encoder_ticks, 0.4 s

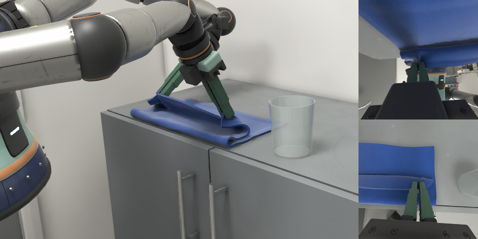R joints 94 -17 -90 61 -102 68 38, 476 225 854, 32 33 -89, 69 -72 -2, 4. L joints -58 124 24 68 154 -108 35, 329 393 853, -58 -55 -60, 69 -72 0, 4. Torso joints 205. Camera 529 -833 1165, -13 95 -29, 99 12 -7
3116,1850,1027,2741,887,2822,2479,4,1389,3458,2317,2820,3803,819,2441,4,205

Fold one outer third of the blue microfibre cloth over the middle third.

3116,1853,1023,2744,883,2823,2483,0,1389,3455,2316,2821,3800,820,2440,0,205
